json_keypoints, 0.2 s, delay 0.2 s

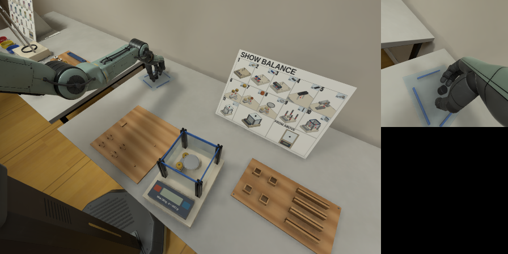R 487 -614 20, 0 0 -100, 65 -76 0, 44, tips 19 24 149, 31 87 150, 8 88 150, -13 48 80. Base. Camera -364 -340 661, 53 -30 -79, -53 -85 -3
{"arm": {"points": [487.1, -613.9, 139.9, 465.9, -589.5, 20.0, 507.7, -638.2, 19.9], "thumb": [19.3, 24.3, 148.6], "index": [30.9, 87.4, 150.0], "middle": [8.5, 87.9, 149.9], "ring": [-13.4, 48.5, 79.5]}, "base": [0.0, 0.0, 0.000]}

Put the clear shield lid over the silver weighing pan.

{"arm": {"points": [487.2, -614.0, 140.7, 473.3, -598.3, 20.8, 500.3, -629.6, 20.7], "thumb": [20.5, 42.6, 145.5], "index": [29.9, 78.5, 148.4], "middle": [7.4, 79.0, 147.3], "ring": [-13.4, 48.5, 75.5]}, "base": [0.1, 0.0, 0.000]}
